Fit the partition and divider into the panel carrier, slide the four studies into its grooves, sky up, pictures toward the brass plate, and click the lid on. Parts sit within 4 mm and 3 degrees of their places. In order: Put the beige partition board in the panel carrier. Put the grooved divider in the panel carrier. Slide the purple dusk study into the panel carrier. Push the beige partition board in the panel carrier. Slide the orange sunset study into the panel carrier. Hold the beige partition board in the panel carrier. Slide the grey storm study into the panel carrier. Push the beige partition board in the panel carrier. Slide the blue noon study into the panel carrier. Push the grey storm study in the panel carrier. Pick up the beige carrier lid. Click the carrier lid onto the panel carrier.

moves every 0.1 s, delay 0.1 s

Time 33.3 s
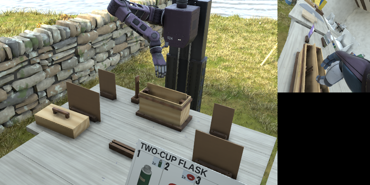C529 R532659589500600500533500406027t513519604i517559605m503559606r490559602l477561592e471582638

Re498499494
Re498500495
Re499500495
Re499499496
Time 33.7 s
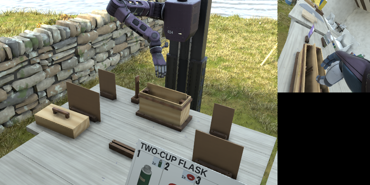C529 R532658589500600500533500406027t513519604i517559605m503559606r490559602l477561592e470581635

Re500499496
Re499499498
Re500498498
Re500499499
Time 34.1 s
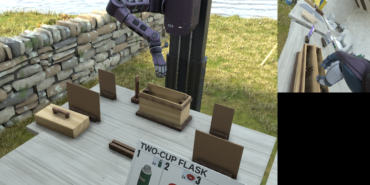C529 R532658589500600500533500406027t513519604i517559605m503559606r490559602l477561592e470581634

Re500499499
hold
R501498500e500498499
hold
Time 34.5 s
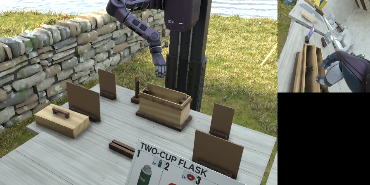C529 R532658589500600500533500406027t513519604i517559605m503559606r490559602l477561592e470580633

hold
hold
hold
hold
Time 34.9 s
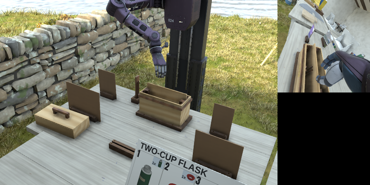C529 R532658589500600500533500406027t513519604i517559605m503559606r490559602l477561592e470580633

B500498500
B502490500
B504476500
B506463500
B507454500
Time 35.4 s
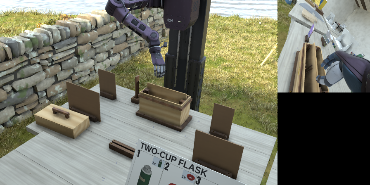C529 R529658591500600500533500406027t513519604i517559605m503559606r490559602l477561592e465580635

B507450499
B507452499
B506460500
B504472500
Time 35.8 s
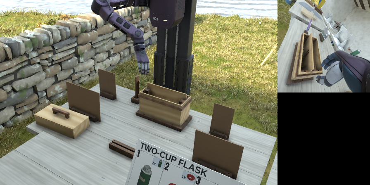C529 R508658600501600500533500406027t513519604i517559605m503559606r490559602l477561592e446580643

B502486500
hold
hold
hold
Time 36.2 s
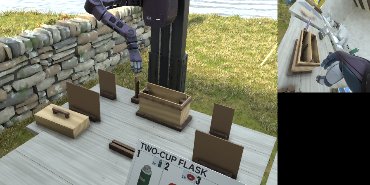C529 R501658602501600500533500406027t513519604i517559605m503559606r490559602l477561592e440580646

hold
hold
hold
hold
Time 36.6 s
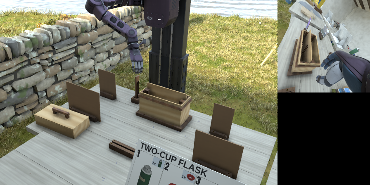C529 R501658602501600500533500406027t513519604i517559605m503559606r490559602l477561592e439580646

hold
Ri500501500
Rt500495501i501507501m500503500r500497499
Rt500485502i501517502m500512501r501485490l502491498
